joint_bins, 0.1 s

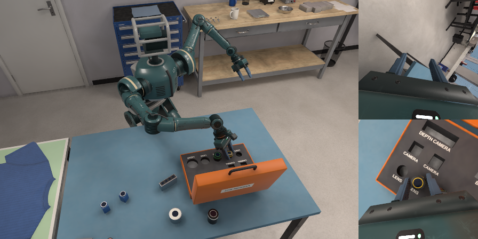R joints 94 18 -96 71 -105 66 45, 646 -64 864, 46 9 -88, 20 -98 0, 42. L joints 34 132 -60 121 132 -16 -114, 357 523 918, 70 0 -71, 71 -1 70, 60. Torso joints 267. Base. Camera 1025 -789 1857, -52 51 -69, 71 70 -3

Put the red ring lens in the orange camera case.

132 128 130 128 131 132 126 97 128 128 128 128 128 128 128 138 128 128 128 128
